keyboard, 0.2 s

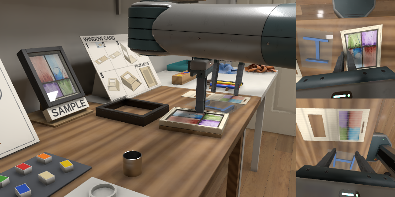R 298 245 1016, -13 98 -17, 80 0 -60, 80. L 172 262 843, 0 100 1, -40 0 -92, 11. Base. Camera 297, 0 26 97, 100 1 0

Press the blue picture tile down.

L> x11
